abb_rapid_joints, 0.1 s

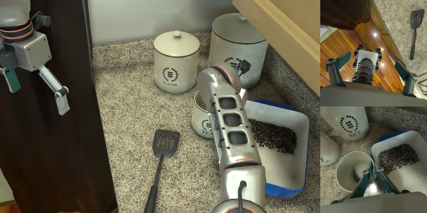R joints 105 53 -92 87 94 -76 -121, 770 -396 94, 62 0 -79, 0 -100 0, 6. L joints 134 7 -90 90 -91 115 -133, 418 -30 233, 0 0 -100, 0 -100 0, 144. Torso joints 231. Camera 39 -581 766, 64 37 -67, 50 -86 0
T_ROB_R: MoveAbsJ [105.0,52.9,-91.9,87.0,93.8,-75.6,-120.5], vmax, fine, tool0;
T_ROB_R: g_MoveTo 6.1;
T_ROB_L: MoveAbsJ [134.1,6.7,-90.2,90.0,-90.5,115.0,-133.4], vmax, fine, tool0;
T_ROB_L: g_MoveTo 144.0;
Set_torso [230.8];

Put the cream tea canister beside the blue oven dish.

T_ROB_R: MoveAbsJ [104.9,53.1,-91.9,87.0,93.7,-75.5,-120.7], vmax, fine, tool0;
T_ROB_R: g_MoveTo 0.1;
T_ROB_L: MoveAbsJ [134.1,6.6,-90.2,90.0,-90.5,115.0,-133.4], vmax, fine, tool0;
